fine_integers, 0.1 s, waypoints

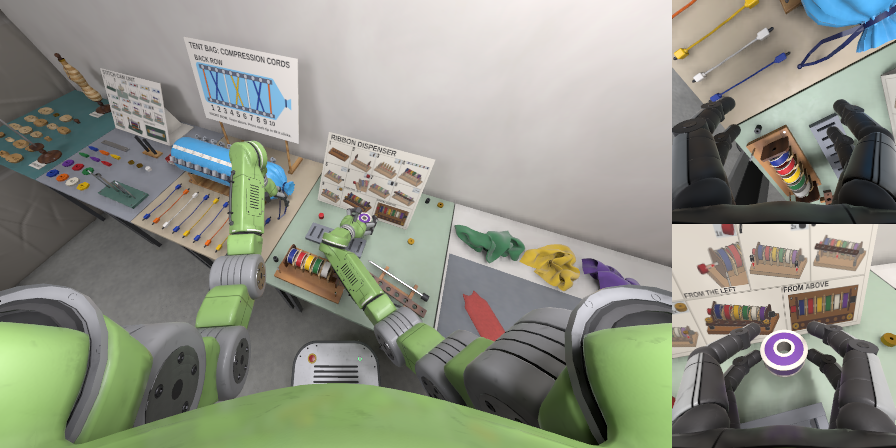R 609 -112 82, 73 -48 -48, -55 -83 0, 51, tips 18 -33 146, 18 34 147, -18 35 147, -18 -35 147. L 585 244 169, 7 5 -100, 60 -80 0, 110, tips 18 63 147, 18 -63 147, -18 -62 147, -18 63 147. Base. Head 0 57. Camera 104 1 821, 54 0 -84, 0 -100 0
60902,-11237,8152,23684,-7154,14132,5103,1842,-3348,14640,1842,3355,14665,-1842,3494,14683,-1842,-3527,14667,58537,24450,16927,-29480,-9907,-1305,10993,1829,6320,14686,1842,-6273,14679,-1842,-6222,14692,-1843,6298,14707,0,0,0,15,9987

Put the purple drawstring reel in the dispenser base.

60496,-11174,11311,23636,-7123,14146,5146,1842,-3387,14626,1842,3388,14640,-1842,3237,14666,-1842,-3223,14655,58557,24395,16924,-29502,-10099,-1186,10930,1831,6320,14688,1842,-6287,14669,-1842,-6175,14682,-1842,6335,14699,11,-38,-1,-11,9988
